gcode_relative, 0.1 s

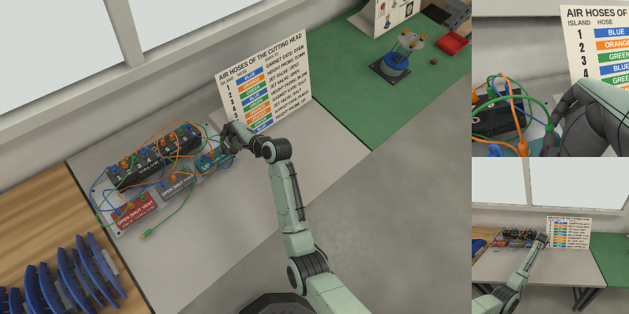R 814 -95 77, 29 50 -82, 88 -47 2, 2, tips 22 41 128, 25 69 131, 8 54 77, -13 51 68. Base. Camera 384 187 948, 36 -30 -88, -52 -85 7

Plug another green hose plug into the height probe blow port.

G91 G1 X0.1 Y-0.1 Z-3.8 A0.1 B-0.5 C0.0 S0.0
M100 (thumb) 0.0 1.0 0.0
M100 (index) 0.0 -1.0 0.0
